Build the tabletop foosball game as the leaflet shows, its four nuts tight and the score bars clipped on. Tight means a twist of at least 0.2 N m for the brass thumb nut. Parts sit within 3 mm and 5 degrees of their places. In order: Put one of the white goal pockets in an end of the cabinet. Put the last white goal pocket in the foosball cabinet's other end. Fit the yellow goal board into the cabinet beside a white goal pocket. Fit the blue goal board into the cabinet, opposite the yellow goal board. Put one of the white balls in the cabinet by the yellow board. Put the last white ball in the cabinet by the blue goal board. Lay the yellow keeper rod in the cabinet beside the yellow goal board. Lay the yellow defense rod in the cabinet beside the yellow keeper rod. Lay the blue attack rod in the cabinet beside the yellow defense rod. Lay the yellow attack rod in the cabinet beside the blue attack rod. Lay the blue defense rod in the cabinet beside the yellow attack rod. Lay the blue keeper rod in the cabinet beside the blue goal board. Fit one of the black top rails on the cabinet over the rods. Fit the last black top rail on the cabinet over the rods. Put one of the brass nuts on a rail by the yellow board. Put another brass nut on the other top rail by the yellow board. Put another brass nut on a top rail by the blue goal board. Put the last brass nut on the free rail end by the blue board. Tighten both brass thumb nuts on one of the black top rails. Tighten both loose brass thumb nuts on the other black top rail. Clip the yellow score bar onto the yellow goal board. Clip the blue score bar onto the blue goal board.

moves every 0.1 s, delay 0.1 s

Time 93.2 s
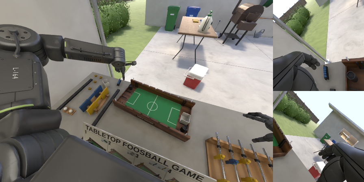C548 R619598285502591541503459591081t513490603i518589604m503589605r489590602l476588586e613554173 L477598374501600500521499402072t513503604i520419605m505418605r492467556l482467550e414531319

L414507550501482501500e480524492
L419519546501483501500e490525499
L428534541501485501500e497530504
L447549530501489501500e504530508
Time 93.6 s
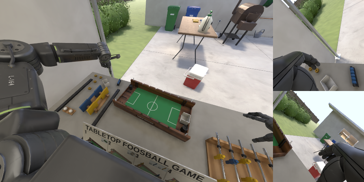C548 R619597285502591541503459591081t513490603i518589604m503589605r489590602l476588586e613554173 L447601393501600499542499409072t513503604i520419605m505418605r492467556l482467550e407539316

L465555519501492501500
L481551510
L491541504
L496526501
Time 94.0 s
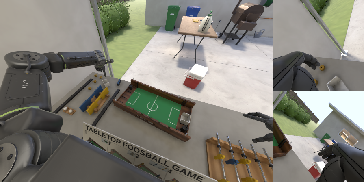C548 R619597285502591541503459591081t513490603i518589604m503589605r489590602l476588586e613554173 L433617401501600499551499414072t513503604i520419605m505418605r492467556l482467550e409548318

hold
hold
L499501499
hold
